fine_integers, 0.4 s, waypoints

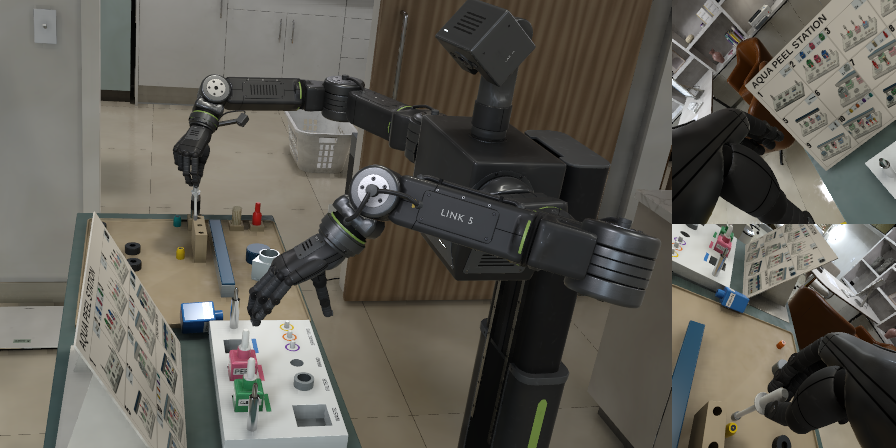R 519 -405 186, 1 7 -100, 52 85 7, 4, tips 13 30 105, 20 48 105, 6 44 105, -8 36 49, -18 35 44. L 453 343 290, 0 0 -100, -100 0 0, 81, tips 13 10 103, 18 -89 104, 3 -90 105, -11 -90 102, -24 -88 86. Base. Camera 676 1289 836, -25 -89 -39, -97 23 11
51901,-40526,18585,-8494,-30100,-1115,367,1280,2969,10455,2021,4805,10529,566,4387,10540,-836,3552,4853,-1769,3488,4391,45288,34264,29012,22203,-22192,-9,8060,1263,1031,10331,1775,-8901,10426,334,-8951,10526,-1056,-9013,10209,-2365,-8788,8574,0,0,0

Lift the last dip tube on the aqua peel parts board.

50838,-42809,16957,-8486,-30080,-1028,0,1380,3619,10255,1921,4305,10329,561,4299,10503,-842,3554,4840,-1738,3496,4383,45307,34275,29016,22202,-22188,-5,8060,1263,1032,10331,1775,-8901,10426,334,-8951,10526,-1056,-9013,10209,-2365,-8788,8574,-16,-9,-1
